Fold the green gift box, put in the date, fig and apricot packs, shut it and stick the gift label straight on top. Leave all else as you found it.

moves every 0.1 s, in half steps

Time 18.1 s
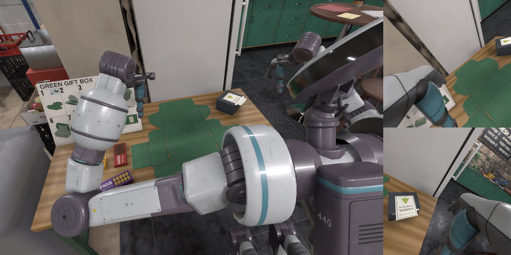C543 R602630475500600500490500599119t521487652i530630654m506630655e691647428 L444622423500600500510500401119t521513652i530370654m506370654e415642317

hold
R500496500 L500496500
R500488500e499490498 L500488500e499488498
R500476500e499478496 L500478500e499476496
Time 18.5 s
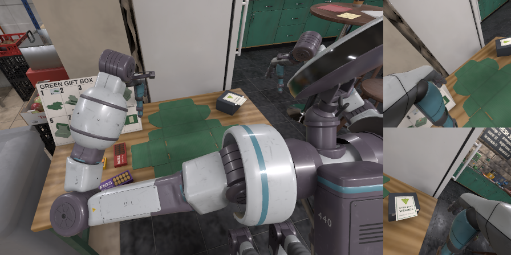C543 R601628475500600500490500599119t521487652i530630654m506630655e691646428 L444620423500600500510500401119t521513652i530370654m506370654e415641317

R502466499e498468494 L501468497e500464493
R501458497e498462494 L501458497e498456494
R499450498e495456496 L500448500e497446495
R498440501e493450500 L500442500e495438496
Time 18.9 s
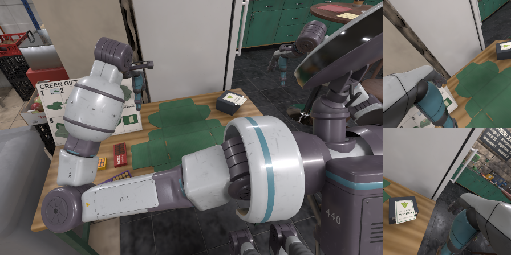C543 R602618475500600500490500599119t521487652i530630654m506630655e690638427 L444611423500600500510500401119t521513652i530370654m506370654e414632317

R500442500e493452500 L500442500e495440496
R500448500e496454498 L500448500503500501500e497446495
R500454500502500499500e498458497 L500454500e499452496
R500458500e498462494 L500460500e501458497
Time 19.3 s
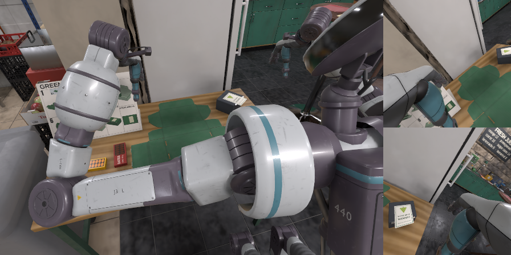C543 R602607475500600501490499599119t521487652i530630654m506630655e689628427 L444600423500600501510501401119t521513652i530370654m506370654e413620315

R500456500e498460494 L500456500e500454500
R500454500e497458495 L500454500e499452498
R500452500e497456495 L500452500e499450498
R500452500e497456495 L500452500e499450498
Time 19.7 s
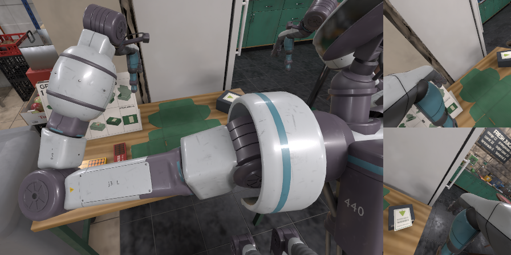C543 R602598475500600501490499599119t521487652i530630654m506630655e688619426 L444591423500600501510501401119t521513652i530370654m506370654e413610315

R500452500e497456495 L500452500e499448498
R500456500501500502500e497458492 L500456500e499452496
R500456500e497460492 L500456500e499454496
R500456500e496458493 L500454500e501454497
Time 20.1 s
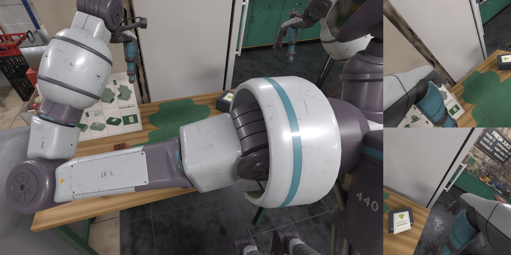C543 R602588475500600501490499599119t521487652i530630654m506630655e688611425 L444581423500600501510501401119t521513652i530370654m506370654e413600314

R500454500e496456493 L500456500e501454497
R500454500e494456492 L500456500e501452494
R500456500e495456489 L500456500e500452493
R500458500e497456488 L500456500e502450492
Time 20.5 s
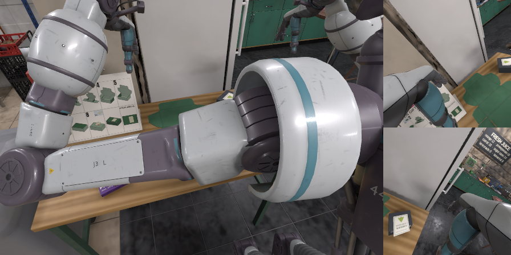C543 R602579475500600501490499599119t521487652i530630654m506630655e687602423 L444572423500600501510501401119t521513652i530370654m506370654e413590314

R500460500e495458486 L500458500e502452492
R500462500e496460483 L500462500e502454492
R500472500e497464478 L500470500e505460489
R500484500499500498500e499474477 L500482500e505468489
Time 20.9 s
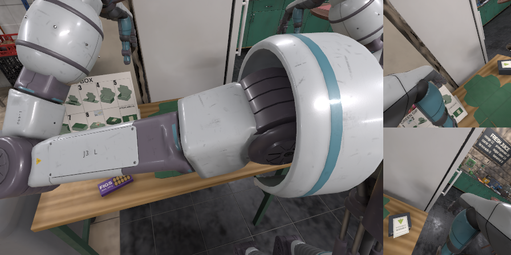C543 R602572475500600501490499599119t521487652i530630654m506630655e686593419 L444565423500600501510501401119t521513652i530370654m506370654e413580312

R500498500e494492485 L501494502498500501500
R500506500497500499500 L501504502497500499500
hold
R499494503 L498496501
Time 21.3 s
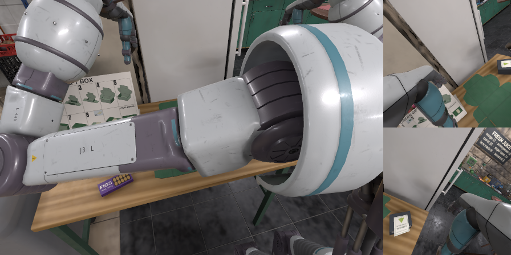C543 R602573475500600499490501599119t521487652i530630654m506630654e685593417 L444565423500600499510499401119t521513652i530370654m506370654e414578311

hold
hold
B498501501
B491503502
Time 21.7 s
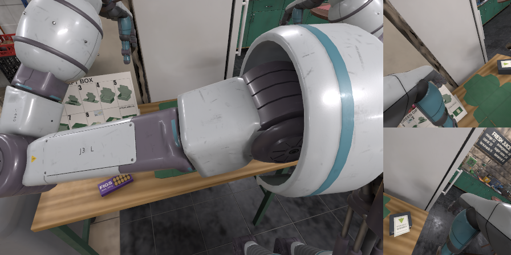C543 R601573475500600499490501599119t521487652i530630654m506630654e685593417 L444565422500600500510500401119t521513652i530370654m506370654e414578310

B482507505
B472511508
B462515511
B453518513
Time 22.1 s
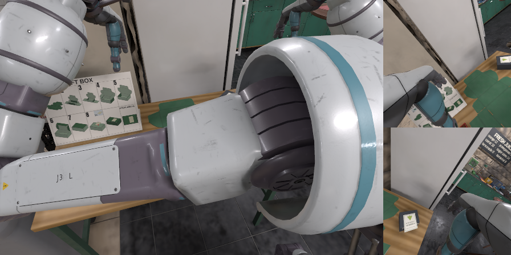C543 R594573463500600499487501599119t521487652i530630654m506630654e680593409 L438565407500600499513499401119t521513652i530370654m506370654e411577296

B446521515
B441522517
B437524518
B435525519
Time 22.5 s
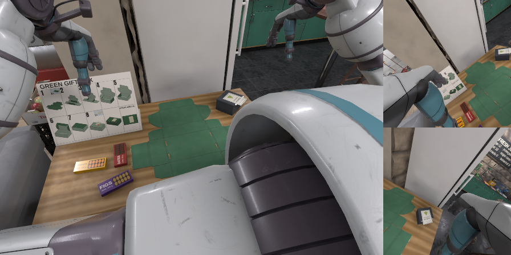C543 R579573437500600499482501598119t521487652i530630654m506630654e668593389 L426565373500600500518500402119t521513652i530370654m506370654e405578264

B433526519
B433525519
B435524519
B438523518
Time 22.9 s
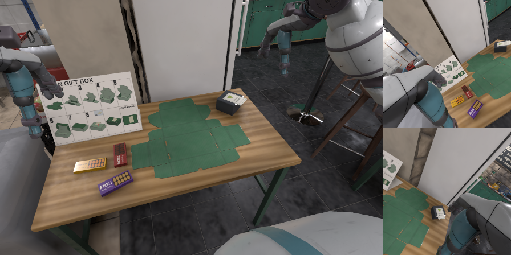C543 R564572408500600500477500597119t521487652i530630654m506630654e656593365 L415565336500600500523500403119t521513652i530370654m506370654e400578225

B443522517
B449520514
B457517512
B465513510
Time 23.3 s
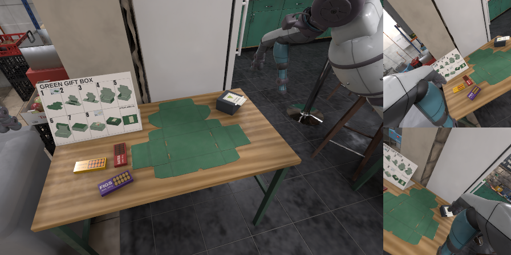C543 R554572385500600500473500596119t521487652i530630654m506630654e648593345 L408565308500600500527500404119t521513652i530370654m506370654e398578195

B474510508
B484506505
hold
hold
